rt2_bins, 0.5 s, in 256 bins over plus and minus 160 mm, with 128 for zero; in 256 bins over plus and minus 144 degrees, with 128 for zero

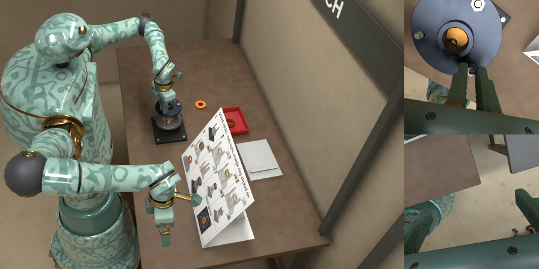R 330 -465 319, 1 0 -100, 0 -100 0, 110. L 360 138 169, 0 0 -100, 45 -89 0, 12. Base. Camera 322 -1011 1290, 12 66 -74, 99 -12 5

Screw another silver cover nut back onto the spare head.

0 128 128 128 128 128 128 0 128 128 122 128 128 128 238 128 128 128
